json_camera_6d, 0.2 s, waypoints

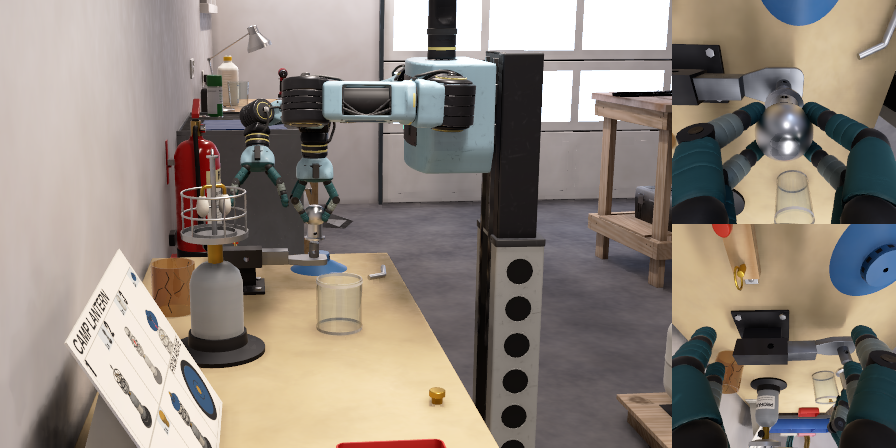R -189 -57 2245, 3 98 -21, 100 -2 8, 112, tips 19 -66 131, 19 66 131, -19 66 131, -19 -66 131. L -49 -21 2102, 0 98 21, 99 -2 10, 30, tips 19 23 130, 19 -23 131, -19 -21 131, -19 22 130. Base. Camera 614, 0 -98 -22
{"right": {"position": [-0.189, -0.057, 2.245], "rotation": [-0.072, 0.213, 0.974, 0.997, -0.018, 0.077], "gripper": 0.112, "thumb": [0.019, -0.066, 0.131], "index": [0.019, 0.066, 0.131], "middle": [-0.019, 0.066, 0.131], "ring": [-0.019, -0.066, 0.131]}, "left": {"position": [-0.049, -0.021, 2.102], "rotation": [-0.101, -0.207, 0.973, 0.995, -0.018, 0.099], "gripper": 0.030, "thumb": [0.019, 0.023, 0.130], "index": [0.019, -0.023, 0.131], "middle": [-0.019, -0.021, 0.131], "ring": [-0.019, 0.022, 0.130]}, "base": [0.000, 0.000, 0.000]}

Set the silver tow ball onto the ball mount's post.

{"right": {"position": [-0.189, -0.057, 2.245], "rotation": [-0.072, 0.214, 0.974, 0.997, -0.017, 0.077], "gripper": 0.112, "thumb": [0.019, -0.066, 0.131], "index": [0.019, 0.066, 0.131], "middle": [-0.019, 0.066, 0.131], "ring": [-0.019, -0.066, 0.131]}, "left": {"position": [-0.049, -0.020, 2.113], "rotation": [-0.107, -0.211, 0.972, 0.994, -0.016, 0.106], "gripper": 0.015, "thumb": [0.019, -0.004, 0.118], "index": [0.021, 0.018, 0.106], "middle": [-0.017, 0.018, 0.108], "ring": [-0.017, -0.017, 0.107]}, "base": [0.000, 0.000, 0.000]}
